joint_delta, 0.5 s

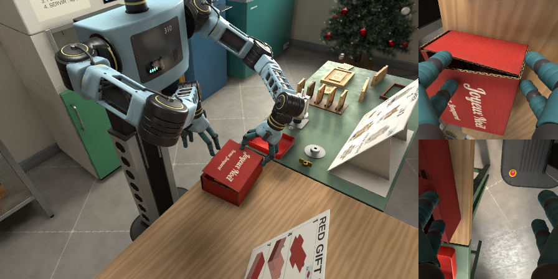R joints 80 6 -117 124 -120 76 124, 227 15 911, 11 1 -99, -99 -4 -11, 104, tips 19 -60 131, 19 60 131, -19 60 131, -19 -60 131. L joints 48 30 -65 85 -101 93 52, 405 94 902, -37 -22 -90, 92 3 -38, 75, tips 18 46 131, 19 -46 131, -19 -44 131, -19 46 131. Torso joints 801. Base. Camera 718 -563 1578, -47 60 -65, 82 57 -6

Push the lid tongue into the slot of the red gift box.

R496502494489495491492501t500500500i500500500m500500500r500501499 L497506499513493491504501t500500500i500500500m500499500r500500500 B500500500
